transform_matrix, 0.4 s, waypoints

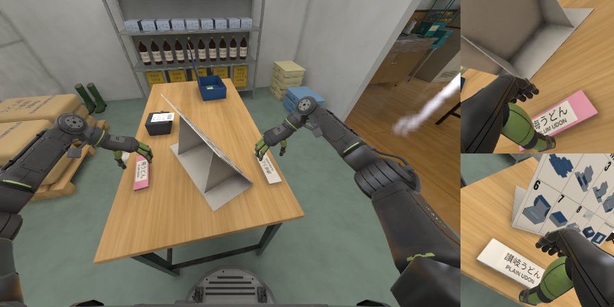R 544 -168 73, -1 0 -100, -23 97 1, 81, tips 15 -1 124, 21 94 126, 4 95 125, -12 95 122, -27 93 108. L 507 377 68, -1 -1 -100, -36 93 -1, 81, tips 15 1 124, 21 -94 126, 4 -95 125, -12 -95 122, -27 -94 107. Base. Head 0 46. Camera 105 2 540, 69 0 -72, 0 -100 0
right matrix: -0.973 -0.231 -0.015 0.544 -0.231 0.973 0.004 -0.168 0.013 0.007 -1.000 0.073; gripper: 0.081; thumb: 0.015 -0.001 0.124; index: 0.021 0.094 0.126; middle: 0.004 0.095 0.125; ring: -0.012 0.095 0.122; little: -0.027 0.093 0.108
left matrix: -0.934 -0.357 -0.006 0.507 -0.357 0.934 -0.014 0.377 0.010 -0.011 -1.000 0.068; gripper: 0.081; thumb: 0.015 0.001 0.124; index: 0.021 -0.094 0.126; middle: 0.004 -0.095 0.125; ring: -0.012 -0.095 0.122; little: -0.027 -0.094 0.107
base: 0.000 0.000 0.000
head: 0.000 0.800

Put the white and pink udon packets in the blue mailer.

right matrix: -0.969 -0.247 -0.008 0.536 -0.247 0.969 0.004 -0.167 0.006 0.006 -1.000 0.010; little: -0.028 0.096 0.106
left matrix: -0.944 -0.331 -0.003 0.509 -0.331 0.944 -0.006 0.380 0.005 -0.005 -1.000 0.009; index: 0.021 -0.095 0.126; little: -0.027 -0.096 0.107
